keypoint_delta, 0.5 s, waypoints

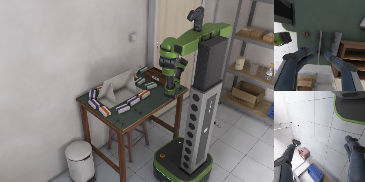R 706 1626 1815, 55 75 -36, -62 66 42, 126, tips 0 -75 146, 12 74 147, -12 74 147. L 352 1271 2087, 0 100 0, -70 0 71, 24, tips 0 21 145, 12 -20 147, -12 -20 146. Base. Camera 2168, 0 55 83, 100 0 0

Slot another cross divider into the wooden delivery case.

R500500500500500500500500500t500500500i500500500m500500500 L500527499506500494493500506t500496500i500505500m500504500
